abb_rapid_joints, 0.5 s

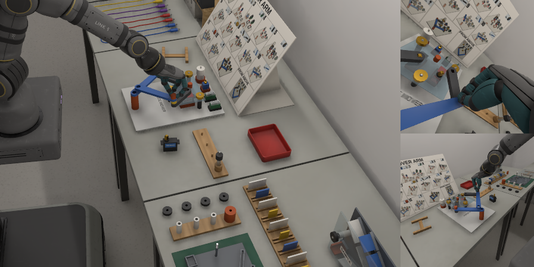R joints 22 13 25 120 -29 12 27, 506 21 111, 0 0 -100, 100 0 0, 0, tips 12 35 103, 17 35 102, 3 51 106. Torso joints 495. Camera 353 -1159 1134, 14 69 -71, 99 -16 4
MoveAbsJ [21.8,13.2,24.6,120.4,-29.2,12.0,27.1], vmax, fine, tool0;
g_MoveTo 0.0;
Set_thumb [11.7,34.8,103.3];
Set_index [16.7,35.4,102.2];
Set_middle [2.6,50.7,106.0];
Set_torso [494.5];

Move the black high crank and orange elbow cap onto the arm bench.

MoveAbsJ [27.5,13.1,28.6,119.9,-25.0,12.6,21.0], vmax, fine, tool0;
Set_thumb [15.5,55.2,93.5];
Set_index [16.2,27.9,98.2];
Set_middle [3.9,37.6,99.9];
